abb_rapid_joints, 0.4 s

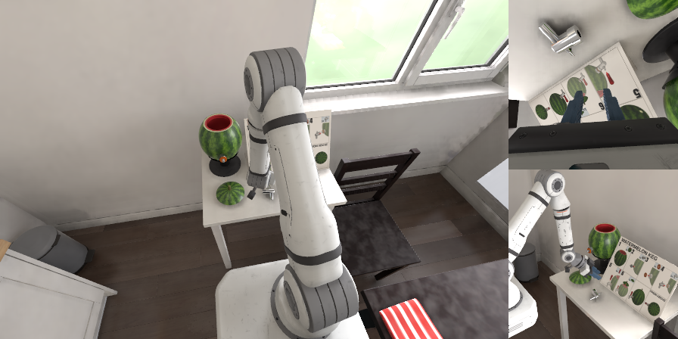R joints -8 42 134 33 -40 9, 563 -13 127, 64 -27 -71, 52 84 15, 32. Torso joints 609. Base. Head -10 50. Camera -1 137 837, 63 -11 -76, -17 -98 0
MoveAbsJ [-7.5,41.8,133.5,33.1,-40.4,9.0], vmax, fine, tool0;
g_MoveTo 31.9;
Set_torso [609.5];
Set_base [0.0,0.0,0.0];
Set_head [-10.0,49.9];

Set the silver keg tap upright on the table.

MoveAbsJ [-1.4,41.0,129.9,37.1,-24.2,11.0], vmax, fine, tool0;
g_MoveTo 35.9;
